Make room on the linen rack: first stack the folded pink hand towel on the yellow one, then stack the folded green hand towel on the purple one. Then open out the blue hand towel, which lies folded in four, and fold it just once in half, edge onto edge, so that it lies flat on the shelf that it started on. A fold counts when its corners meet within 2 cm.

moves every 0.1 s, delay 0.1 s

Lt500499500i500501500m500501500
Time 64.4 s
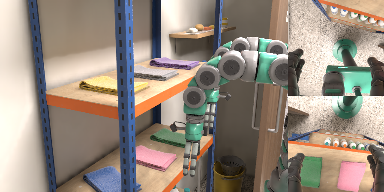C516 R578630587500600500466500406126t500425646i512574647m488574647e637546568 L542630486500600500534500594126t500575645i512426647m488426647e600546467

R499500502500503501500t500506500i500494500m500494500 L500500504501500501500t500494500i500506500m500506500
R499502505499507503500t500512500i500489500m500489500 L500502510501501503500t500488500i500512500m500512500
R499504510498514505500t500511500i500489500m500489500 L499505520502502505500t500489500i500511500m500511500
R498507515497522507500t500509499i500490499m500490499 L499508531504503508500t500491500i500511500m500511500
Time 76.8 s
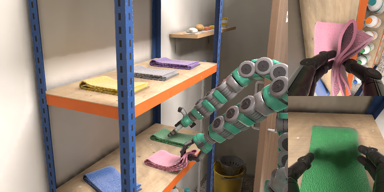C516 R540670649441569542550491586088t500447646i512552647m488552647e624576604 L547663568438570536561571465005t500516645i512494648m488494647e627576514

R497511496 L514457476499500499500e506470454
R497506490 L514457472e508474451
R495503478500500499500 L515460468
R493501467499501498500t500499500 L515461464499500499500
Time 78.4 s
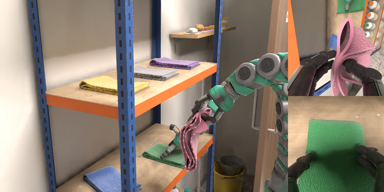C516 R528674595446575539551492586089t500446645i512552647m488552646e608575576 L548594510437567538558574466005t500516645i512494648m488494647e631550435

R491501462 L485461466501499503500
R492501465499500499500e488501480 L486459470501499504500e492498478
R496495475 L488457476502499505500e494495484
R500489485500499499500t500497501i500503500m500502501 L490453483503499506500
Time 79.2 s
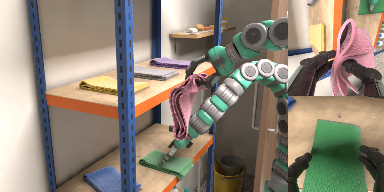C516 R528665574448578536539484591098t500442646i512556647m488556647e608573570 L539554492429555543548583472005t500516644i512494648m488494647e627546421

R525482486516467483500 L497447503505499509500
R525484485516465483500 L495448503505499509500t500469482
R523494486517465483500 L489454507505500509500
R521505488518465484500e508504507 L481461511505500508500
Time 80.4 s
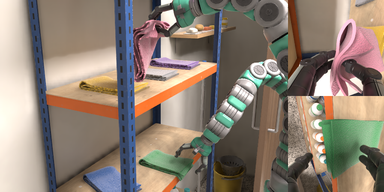C516 R549672563453584528428446543097t500442646i512557647m488556647e619575577 L508515511419533549528594483004t500515644i512493648m488494647e603535450

L491498505501499502500
L497500502
hold
hold
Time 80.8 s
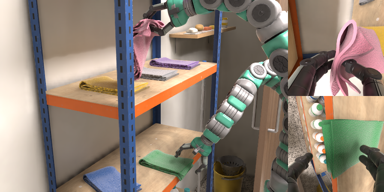C516 R549672563453584528428445543097t500442646i512557647m488556647e619575577 L505514513418532548527595484004t500515644i512493648m488494647e600536454

hold
hold
hold
R501500500
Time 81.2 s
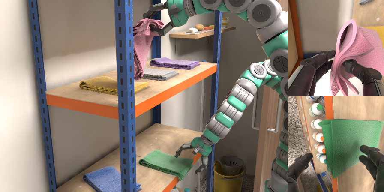C516 R549672563453584528428446543097t500442646i512557647m488556647e619575577 L505514513418531548527595484004t500515644i512493648m488494647e600536454

hold
hold
hold
hold
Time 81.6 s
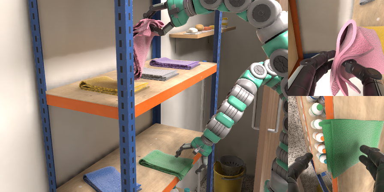C516 R549672563453584528428446543097t500442646i512557647m488556647e619575577 L504514513418531548527595484004t500515644i512493648m488494647e600536454

hold
hold
hold
hold
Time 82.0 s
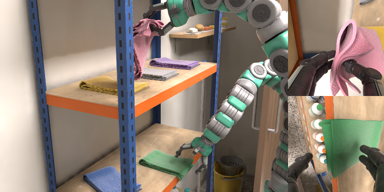C516 R549672563453584528428446543097t500442646i512557647m488556647e619575577 L504514513418531548527595484004t500515644i512493648m488494647e600536454

hold
hold
hold
hold
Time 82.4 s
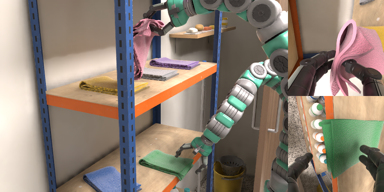C516 R549672563453584528428446543097t500442646i512557647m488556647e619575577 L504514513418531548527595484004t500515644i512493648m488494647e600536454

R497507502 L491500505501500502500
R494514505500501500500 L481500511502500504500
R490518509 L469502519503500505500
R487518511500501500500 L460502525504500507500
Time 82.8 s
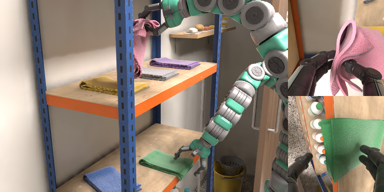C516 R546677565453584528428445543097t500442646i512557647m488556647e615577576 L497514518417527549523596486004t500515644i512493648m488494647e595537458

R483513512 L454502529505500508500
R481505512 L452503530505500508500
R484501510 L452502530506500509500
R489501507t500503500i500498500m500498500 L453504530505500509500
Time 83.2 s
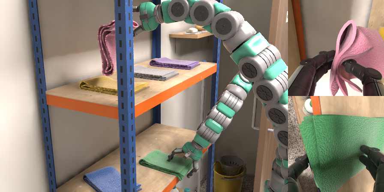C516 R540681570454584529428446544097t500442646i512557647m488556647e610579577 L479515529415517551514599491004t500515644i512493648m488494647e583541467

R495500503t500505500i500496500m500496500 L459508525504499506500
R500498500 L467515521e474520529
R502497499i500496500m500496500 L483523509498499497500
R502498499t500502500i500496500m500496500 L497534503494500490500
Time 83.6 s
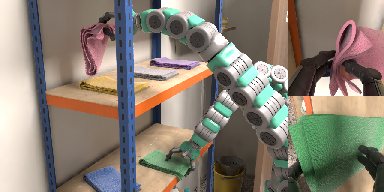C516 R538680571454584528428446544090t500447646i512553647m488553647e608579578 L463519539415511551510599495004t500515644i512493648m488494647e569550481

R503499498i500496500m500496500 L509535493492500486500
R503498498t500502500i500496500m500496500 L516534492491500484500
R502498499t500503500i500496500m500496500 L520533489490500483500
R502498499t500504500i500495500m500496500 L521533489489500483500t500469483
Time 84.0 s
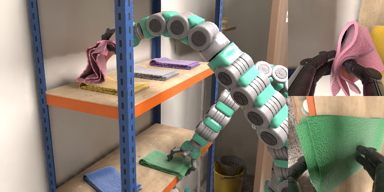C516 R539679570453584528428446544083t500448646i512549647m488548647e610579578 L467535536419534548529594483004t500515644i512493648m488494647e570549481

R503498499i500495500m500496500 L524531486490500483500
R502498499t500503500i500495500m500496500 L526529485490500483500
R502498498t500503500i500495500m500496500 L525527485491500484500
R502498498t500504500i500495500m500495500 L523525487492500486500
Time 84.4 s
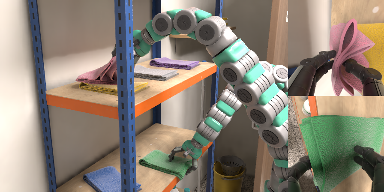C516 R540679569454584528428446544075t500452646i512543647m488544647e611578578 L478549529430558542549582471005t500516645i512494648m488494647e573546480

R502498499i500495500m500495500 L520522488493500488500
R502498499t500504500i500495500m500495500e503497497 L516518490494500490500t500468482
R503498499t500504500i500495500m500495500 L512514493495500492500
R503498499t500505500i500495500m500495500 L508509496497500494500t500469482i500527484m500525485
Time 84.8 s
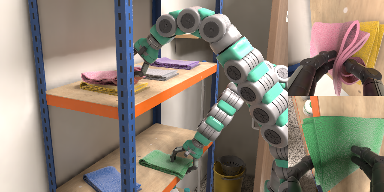C516 R541678569454584528428445544065t500456646i512537647m488538647e612578577 L486558524439571536561571464005t500516645i512494647m488495646e575545478

R502498498t500505500i500495500m500495500 L504505498498500496500t500481490i500513492m500511493
R502498498t500505500i500495500m500495500 L500501500t500506499i500485499m500484500
R502498499t500505500i500495500m500495500 L498499501t500525501i500471500m500470501
R502498499t500505500i500495500m500494500 L498499502t500529501i500465500m500464500
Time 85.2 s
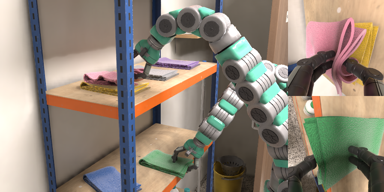C516 R542677568454584529428445544054t500462646i512532647m488533647e613577577 L488559524442574535564567462015t500520644i512487646m488487646e575545480

R502498498t500505500i500494500m500494500 L498499502t500524500i500471499
R502499498t500505500i500494500m500494500 L498498501t500509499i500486499m500487499
R502499499t500505500i500494500m500494500 L498497501t500501500i500496500
R501498499t500505500i500494500m500494500 L498498502
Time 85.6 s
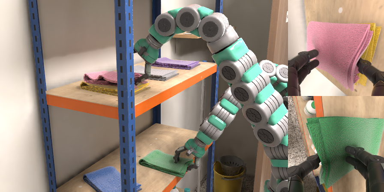C516 R543676568454584529428445544041t500467646i512525647m488526647e614577577 L487559524443574534564567462072t500546645i512456646m488457646e573546484

R499498500t500505500i500494500m500494500 L498498502e495503508
R498498501t500506500i500494500m500494500 L498498501e494503506
R498498501t500506500i500494500m500494500 L498498500e494503506
R498498501t500506500i500494500m500494500 L498498501m500501500e494503505
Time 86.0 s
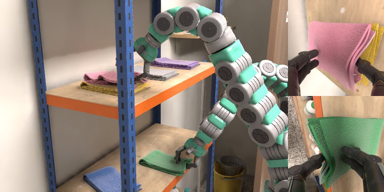C516 R543675568454584528428446544028t500474646i512518647m488519647e614577578 L486558525443574534564567462071t500545646i512457647m488457646e571548487

R498498501t500506500i500494500m500494500 L497497502e493504506
R497498501t500506500i500494500m500494500 L498498501e494503504
R498499501t500506500i500494500m500494500 L504499497e505496494
Rt500506499i500493499m500493499 L512498493
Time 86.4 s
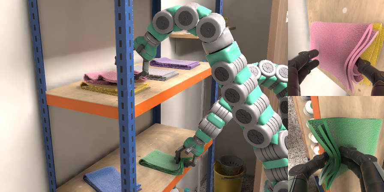C516 R542675568454584528428446544016t500480646i512512647m488513647e614577578 L485557525442574534564567462070t500545646i512457647m488457646e568549489

Rt500507499i500493499m500492499 L518497490
Rt500502499i500492499m500492499 L521498487
Ri500492498m500494498 L524499485
Rt500505499i500495498 L528498483
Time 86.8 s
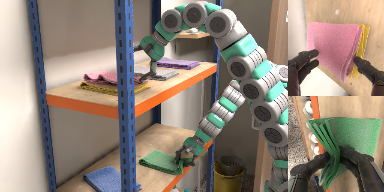C516 R542674568454584528428446544013t500480647i512509648m488510649e614577578 L493556521442574534564567462070t500544646i512457647m488457646e578543478

Rt500519492i500486493m500485493 L530497481
Rt500531485i500477488m500477488 L527497483
R500500500t500536480i500472484m500471484 L521497487
Rm500472484 L511499494
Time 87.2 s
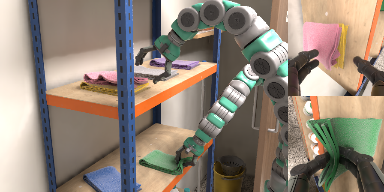C516 R542674568453584528429445544008t500483645i512508647m488509647e614577578 L505555513442574534563568462070t500544646i512457647m488457646e590538463

Rt500532481
L500500500
hold
R501500499 L499500500500500501500t500496500i500504500m500504500
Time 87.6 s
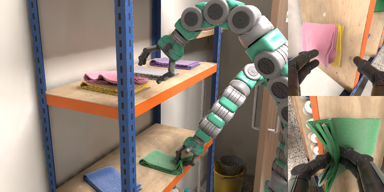C516 R542674568453584529429445544007t500485645i512508647m488509647e614577578 L507555512442574534564567462070t500544646i512457647m488457646e592538461

R502495499 L495502500502500503500t500491500i500509500m500510500
R504488497 L491503499504500506500t500495500i500504500m500504500
R508478496 L487505499506500510500t500499500i500501500
R512468495 L485507499508500512500t500496500i500504500m500504500
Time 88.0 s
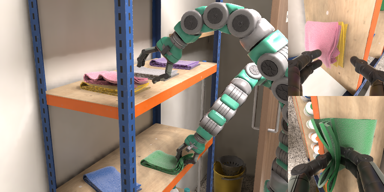C516 R543670567453584528428445544006t500485645i512507647m488509647e616576579 L504556512437569537559572465058t500538646i512463647m488463647e593538458

R517460494501500501500 L484507499508500513500t500491499i500507499m500507499
R524456495502500502500e533486506 L485507500508501513500t500499500i500501500m500501500
R530457497502500504500e539486506 L489504499507501511500t500499500i500501500m500501500
R533459499503500505500e541488507 L491503500505501507500i500501500m500501500
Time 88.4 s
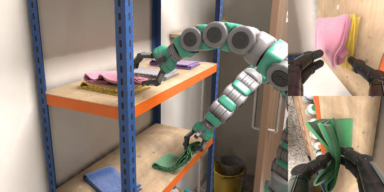C516 R552652565451582529430443543005t500486644i512507647m488509647e627571583 L497558512426552543544586474050t500534645i512466647m488467646e596543448

R537461502504500505500e543490508 L490503503t500499500m500502500
R539461503504500505500 L489502505501500501500t500499500i500502500
R539461506504500505500 L489502506
R536462509504500505500 L489502506
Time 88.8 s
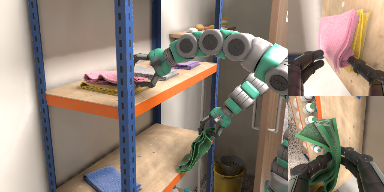C516 R568635566444576532435435539005t500486644i512507647m488509647e647567588 L492559514424547545541588476049t500534645i512467647m488468646e594545446

R533462515504501504500t500530483 L490501506
R530462520503501503500e532494518 L491500505
R527461525502501502500e540489513 L492500505
R525462529502501502500e541489511 L493500505
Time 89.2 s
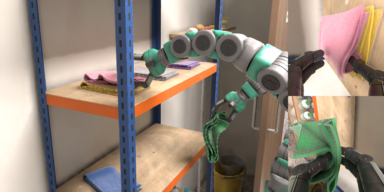C516 R582618573439571535439430536005t500486644i512507647m488509647e662566597 L488559516424547545541588476048t500533645i512468647m488468646e590545449

R524462531502501502500e543491509 L494500505
R524461531502501502500e542492506 L494500505t500496500i500504500m500503500
R524461531502501502500e543493502 Lt500495500i500505500m500504500
R524461531503500502500e538496504 L499500501t500495500i500505500m500504500
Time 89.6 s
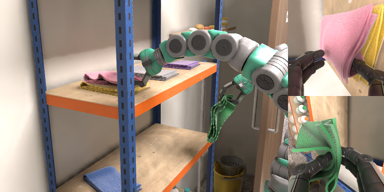C516 R592602587437569536441428536005t500486644i512507647m488509647e681563602 L485559518424547545541588476045t500532645i512470647m488469646e588545452

R524460531503500503500e534497505 Lt500495500i500505500m500504500
R523461530502501503500e534497499 L499499500t500495500i500505500m500504500
R522461529502501503500e529495497 Lt500495500i500505500m500504500
R520459526503501503500e527493491 Lt500495500i500505500m500504500
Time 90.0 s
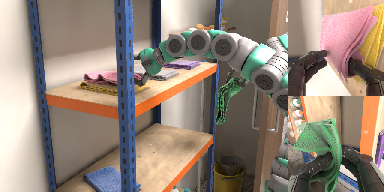C516 R603584600435566537443425534005t500486644i512508647m488509647e696561604 L485559518424547545541588476033t500526645i512476647m488474646e587545452

R514456520504501504500e521490485 Lt500495500i500505500m500504500
R509452515505501506500e514488485 L499499501t500495500i500505500m500504500
R504450508505500507500e507487485 Lt500495500i500505500m500504500
R500448504506500509500 Lt500495500i500505500m500504500
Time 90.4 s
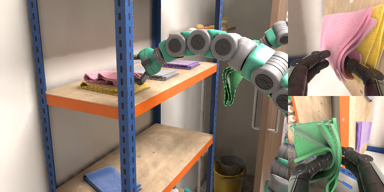C516 R608565608431560540448420531005t500486644i512508647m488509648e705557600 L485559518424547545541588476022t500520646i512482647m488479646e587545452

R498446502506501509500 Lt500495500i500505500m500504500
R498446501506501509500 Lt500495500i500505500m500504500
R496447501506500509500 Lt500495500i500506500m500504501
R494449504506501509500 Lt500494499i500506499m500504500
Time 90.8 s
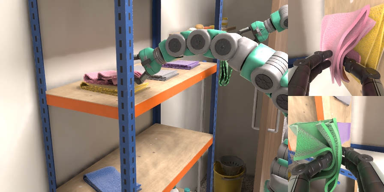C516 R607541609425549544458413525005t500487644i512508647m488509648e704550593 L485559518424547545541588476014t500515646i512486647m488483646e587545453

R487455507505501509500 Lt500494499i500507499m500505500
R479464512505500507500 Lt500498499i500508499m500506499
R471473519504500506500 Lm500506499
R462480522504501505500 Li500503498m500507499
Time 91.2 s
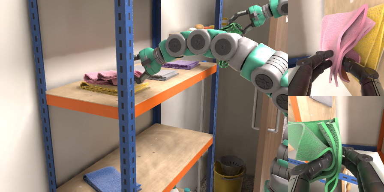C516 R601523613420539546466408520004t500487644i512508648m488509648e697544590 L485559518424547545541588476011t500515647i512488648m488486647e587545453

R456484525503501505500
R457487526503501504500 Lt500497499m500506499
R460490523503500504500 Lm500507499
R466492520 Lm500507499
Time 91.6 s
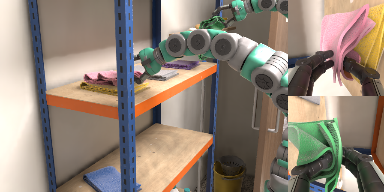C516 R580516625419534547471406517004t500487644i512508648m488509648e678541593 L485559518424547545541588476010t500516647i512487647m488490648e587545453

R477494515502501503500 Li500502499m500507499
R485496508 Lm500508499
R493498503 Lm500508499
Lt500488495i500509497m500510495
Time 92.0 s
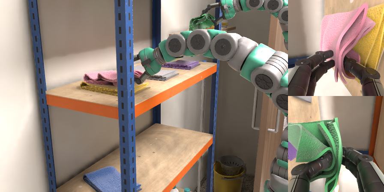C516 R573514629418532548473405517004t500487644i512508648m488509648e672540594 L485559518424547545541588476010t500517647i512487647m488492649e587545453

Lt500475488i500518492m500519489
Lt500465479i500526486m500527483
Lt500466479i500526486
hold
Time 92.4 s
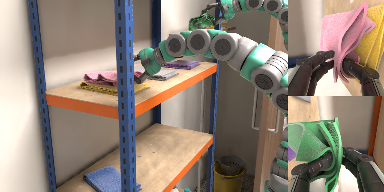C516 R573514629418531549473405516004t500487644i512508648m488509648e672540594 L485559518424547545541588476004t500513645i512490646m488494647e587545453

hold
hold
hold
hold
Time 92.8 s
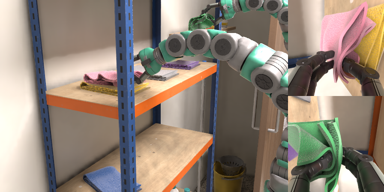C516 R573514629418531549473405516004t500487644i512508648m488509648e672540594 L485559518424547545541588476003t500513645i512490646m488494647e587545453

hold
hold
hold
hold
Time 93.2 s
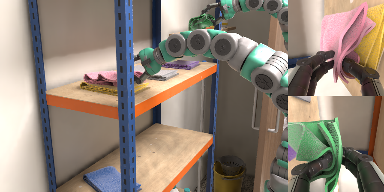C516 R573514629418531549473405516004t500487644i512508648m488509648e672540594 L485559518424547545541588476003t500513645i512490646m488494647e587545453

hold
hold
hold
hold
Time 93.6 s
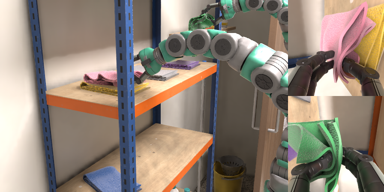C516 R573514629418531549473405516004t500487644i512508648m488509648e672540594 L485559518424547545541588476003t500513645i512490646m488494647e587545453

hold
hold
hold
hold
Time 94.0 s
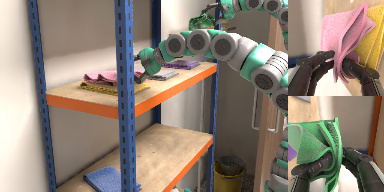C516 R573514629418531549473405516004t500487644i512508648m488509648e672540594 L485559518424547545541588476003t500513645i512490646m488494647e587545453

L500499500
L500496500
L499491500
L497483501
L495476503500500501500
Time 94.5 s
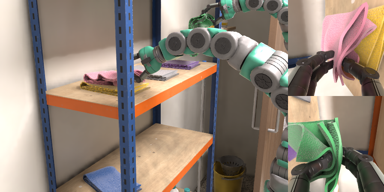C516 R573514629418531549473405516004t500487644i512508648m488509648e672540594 L484557518424547545541588476003t500513645i512490646m488495647e587545453

L492471506501500502500
L488467507502499503500
L482466511503499505500
L479468513504500507500
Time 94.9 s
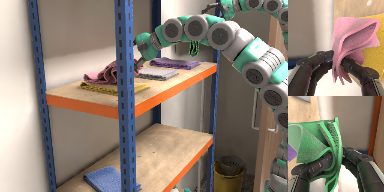C516 R573514629418531549473405516004t500487644i512508648m488509648e672540594 L481544520424546546539589477003t500513645i512490646m488495647e582543460

L476469514505499508500t500468481
L474471515505499510500
L474474516506499511500
L474475515508499512500
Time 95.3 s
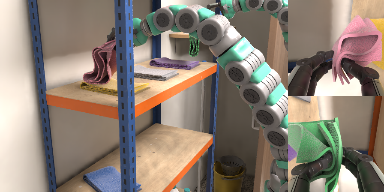C516 R573514629418531549473405516004t500487643i512508648m488509648e672540594 L471531526420535548530594482003t500512645i512490646m488495647e573545473

L473477515509499514500e484514515
L473478515509499515500e485514512
L475482513508499514500t500469481e485513510
L478485511507499512500e486512510
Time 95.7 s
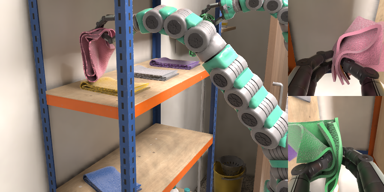C516 R573514629418531549473405516004t500487643i512508648m488509648e672540594 L460520533415515551513599493003t500512645i512490647m488494647e565552483

L484489508506499509500
L489493504504499506500
L494496502
L497499500501500502500
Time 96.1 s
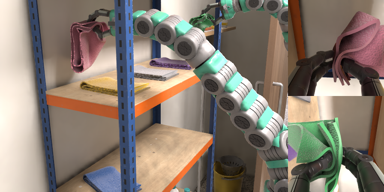C516 R573514629418531549473405516004t500487643i512508648m488509648e672540594 L454515537414500551500600500003t500512645i512490647m488494647e560556488

hold
L500500500
hold
hold
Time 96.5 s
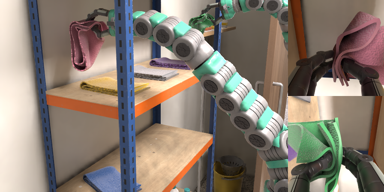C516 R573514629418531549473405516004t500487643i512508648m488509648e672540594 L453514537414498551498600501003t500512644i512490647m488494647e559556487

hold
L499500501
hold
hold
